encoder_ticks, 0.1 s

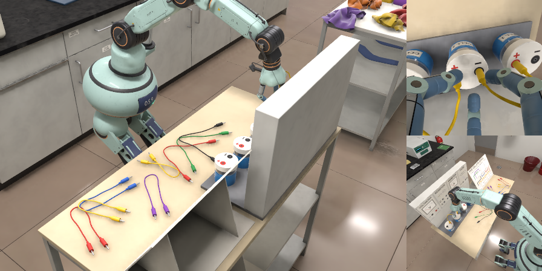R joints 7 35 65 13 62 -57, 626 -32 151, 15 16 -98, 69 69 21, 34, tips 0 -26 147, 21 12 147, -21 12 147. Torso joints 205. Base. Camera 1004 -1303 984, -37 70 -61, 88 48 2
2126,2451,2789,2191,2757,1400,34,0,-26,147,21,12,147,-21,12,147,205,0,0,2048

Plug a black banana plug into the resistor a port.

2135,2430,2801,2190,2775,1400,33,0,-24,146,22,12,147,-22,13,147,205,0,0,2048
